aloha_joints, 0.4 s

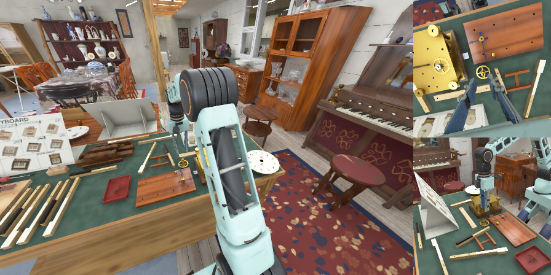R joints -2 30 0 83 0 67 4, 573 18 129, -1 0 -100, 3 100 0, 32. Torso joints 229. Base. Camera 2 103 602, 76 -30 -58, -37 -93 0
[-0.029, 0.530, 0.008, 1.450, -0.008, 1.171, 0.067, 0.23, 0.229, 0.000, 0.000, 0.000]

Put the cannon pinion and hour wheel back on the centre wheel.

[-0.023, 0.586, 0.015, 1.492, -0.007, 1.063, 0.041, 0.23, 0.230, 0.000, 0.000, 0.000]
